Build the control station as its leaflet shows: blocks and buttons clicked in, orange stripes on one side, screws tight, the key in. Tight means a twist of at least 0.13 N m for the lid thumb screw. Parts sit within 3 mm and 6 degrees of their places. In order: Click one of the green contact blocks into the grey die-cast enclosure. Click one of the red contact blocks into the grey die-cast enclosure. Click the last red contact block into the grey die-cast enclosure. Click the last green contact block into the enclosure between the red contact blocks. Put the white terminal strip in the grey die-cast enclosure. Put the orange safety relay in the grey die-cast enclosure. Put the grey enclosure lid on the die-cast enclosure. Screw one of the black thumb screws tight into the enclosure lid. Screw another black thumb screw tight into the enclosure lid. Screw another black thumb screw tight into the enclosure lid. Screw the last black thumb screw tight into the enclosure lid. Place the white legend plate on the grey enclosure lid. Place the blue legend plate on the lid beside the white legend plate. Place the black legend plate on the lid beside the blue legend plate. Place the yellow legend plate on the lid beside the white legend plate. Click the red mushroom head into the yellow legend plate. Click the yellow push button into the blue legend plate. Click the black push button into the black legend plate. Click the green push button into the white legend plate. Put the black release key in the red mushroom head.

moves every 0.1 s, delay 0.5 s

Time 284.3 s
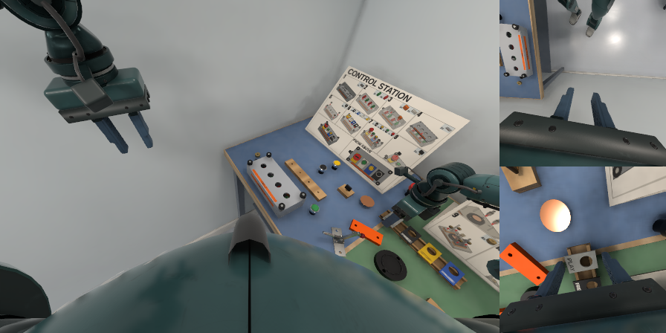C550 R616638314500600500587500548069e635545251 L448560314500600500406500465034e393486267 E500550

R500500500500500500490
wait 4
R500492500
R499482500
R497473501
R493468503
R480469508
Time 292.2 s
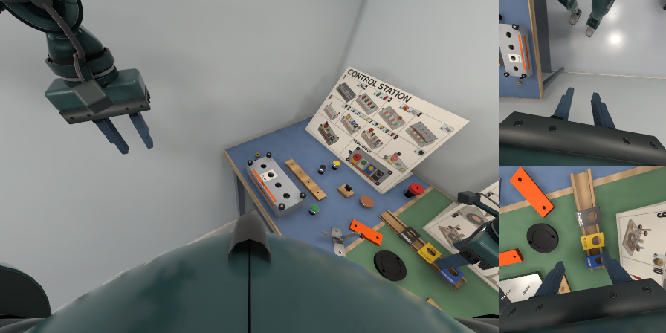C550 R627621281500600501587500549070e634525219 L448560314500600500406500465034e393486267 E500550

R499507500
hold
hold
hold
hold
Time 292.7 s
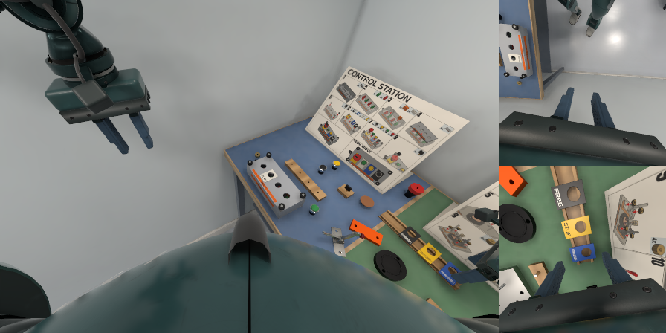C550 R636628276500600500587500549070e634524218 L448560314500600500406500465034e393486267 E500550

R500500500
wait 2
R501506500500501500500
R502512499
R502515499
R501516499
R500513500
R500509500
hold
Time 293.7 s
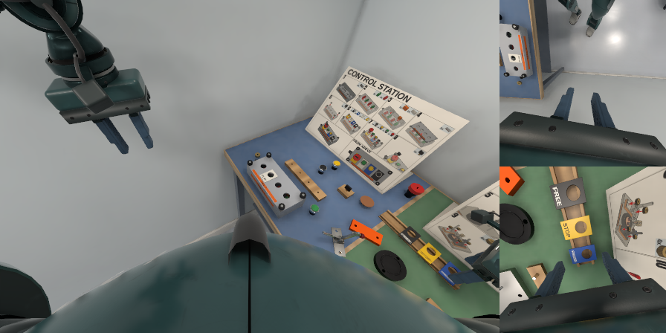C550 R636630276500600501587500549070e635525220 L448560314500600500406500465034e393486267 E500550

R501501500
Re500503499
hold
hold
R500500500500500500460
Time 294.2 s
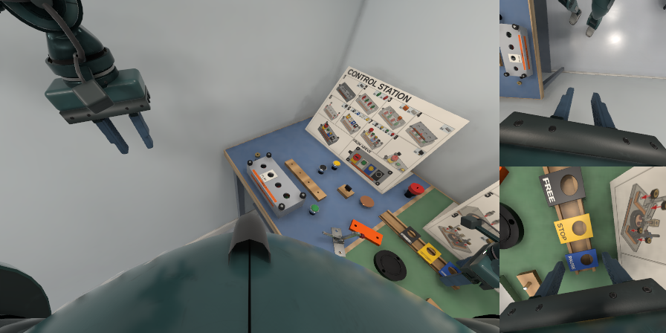C550 R636638276500600500587500548070e636528224 L448560314500600500406500465034e393486267 E500550

R500500500500500500460
R500500500500500500460
R500500500500500500460
R500500500500500500490
R500500500500500500490
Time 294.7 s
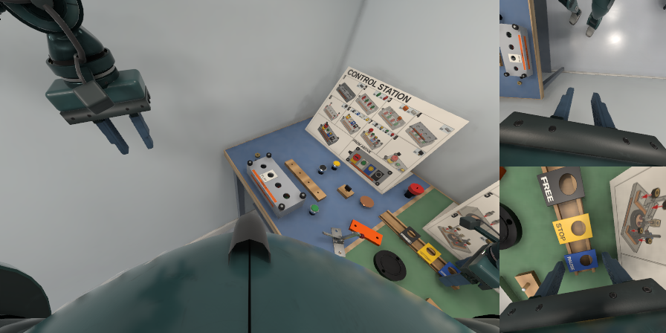C550 R637638276500600500587500548070e636528224 L448561314500600500406500465034e393486267 E500550

R500500500500500500490
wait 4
R500492500
R500484500
R498475502
R493470506
R483471516
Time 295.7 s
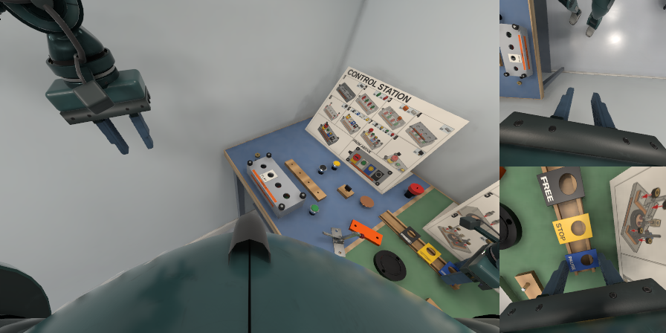C550 R637638276500600500587500548054e636528224 L448561314500600500406500465034e393486267 E500550

R471476527
R460484538
R453492543
R453497546
R454498548
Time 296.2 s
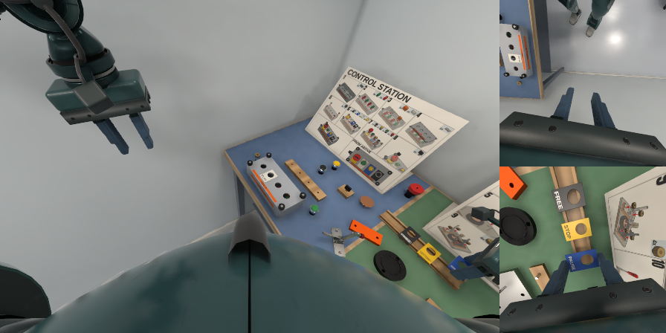C550 R635627278500600501588499548054e634525218 L448561315500600500406500465034e393486267 E500550

R455498548
R453498547
R450497545
R448497541
R447500533e480515552
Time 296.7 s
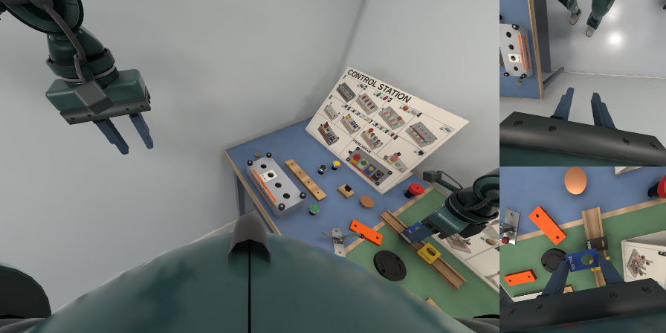C550 R612620299500600500587500548054e637532232 L448561314500600500406500465034e393486267 E500550

R444502526e476514549
R440502520e472516546
R439503516e468514544
R440502515
R442500515
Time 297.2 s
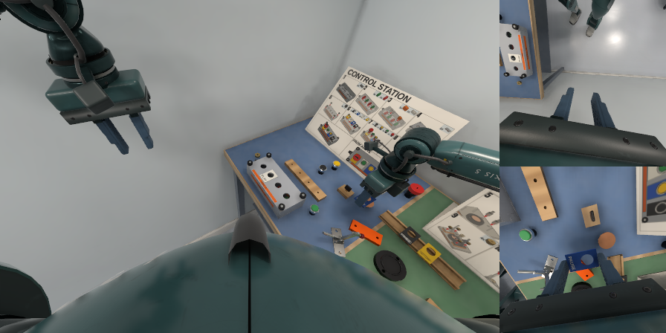C550 R585619323500600500588500548054e632546262 L448561314500600500406500465034e393486267 E500550

R448499513
R451500511
R456502508
R461503507
R469506506
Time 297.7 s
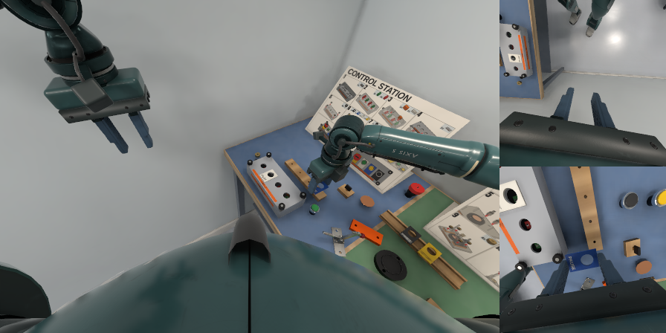C550 R553620333501600500588499548054e616553287 L448560314500600500406500465034e393486267 E500550

R477509505
R487511503
R495511501
R499507500
R500502500
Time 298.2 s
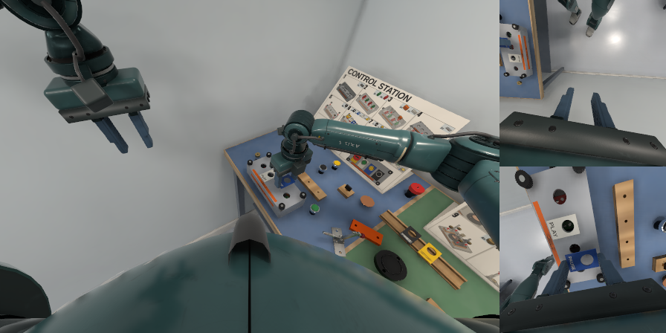C550 R529621338500600500587500548054e596558302 L448560314500600500406500465034e393486267 E500550

hold
hold
hold
hold
hold
